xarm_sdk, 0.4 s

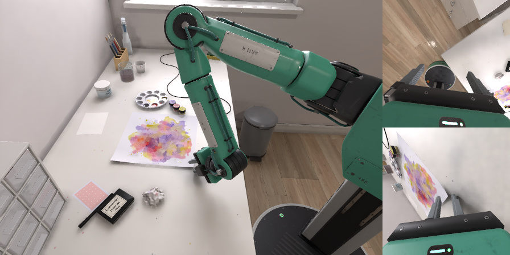R 319 -487 25, -1 -69 -73, 3 72 -69, 26. L 644 1 346, 0 0 -100, 0 -100 0, 110. Camera 683 -133 675, -51 -53 -67, -74 68 2
right.set_servo_cartesian([319.4, -487.0, 25.2, -136.5, 0.6, 178.5])
right.set_gripper_position(204)
left.set_servo_cartesian([644.0, 0.5, 345.8, -180.0, 0.0, 0.1])
left.set_gripper_position(850)

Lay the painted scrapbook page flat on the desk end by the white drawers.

right.set_servo_cartesian([318.4, -515.8, 25.9, -130.4, 0.5, 178.5])
left.set_servo_cartesian([644.8, -2.0, 345.3, -179.9, 0.0, 0.0])
